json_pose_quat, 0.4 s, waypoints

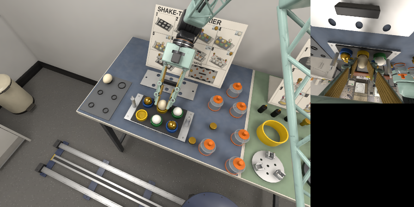R 519 -397 63, 1 77 -64, -100 1 0, 41. Base. Camera 404 -31 680, 20 -47 -86, -92 -39 0
{"arm": {"position": [0.519, -0.397, 0.063], "rotation": [0.303, -0.636, 0.644, 0.297], "gripper": 0.041}, "base": [0.000, 0.000, 0.000]}

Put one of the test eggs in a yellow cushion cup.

{"arm": {"position": [0.520, -0.397, 0.058], "gripper": 0.040}}
